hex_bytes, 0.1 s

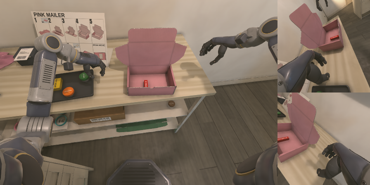R 336 415 492, -21 98 -1, -45 -9 89, 51, tips 15 14 124, 21 80 125, 4 80 125, -13 81 122, -28 83 109. L -211 478 438, 1 100 0, -86 1 -51, 31, tips 15 -24 124, 24 -70 126, 6 -70 125, -10 -40 66, -21 -39 60. Base. Head 0 55. Camera 594, 0 82 57, 100 0 0

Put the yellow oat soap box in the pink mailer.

8008008008008008007648008008008008008008008008008008008008008008007988737FD7F77F971DAD2800800800800800800800800800800800800800800800800800800800800
